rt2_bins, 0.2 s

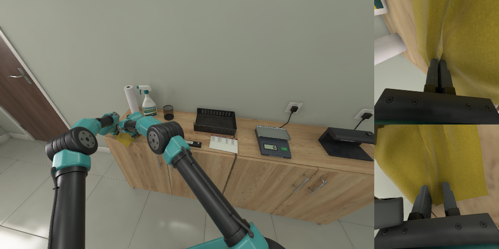R 821 164 20, 33 25 -91, 61 -79 0, 23. L 920 261 22, 67 -30 -68, -45 56 -70, 2. Camera 52 -20 711, 74 -18 -65, -24 -97 0

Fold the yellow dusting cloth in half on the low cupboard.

0 128 128 128 129 128 128 220 128 128 128 128 128 128 241
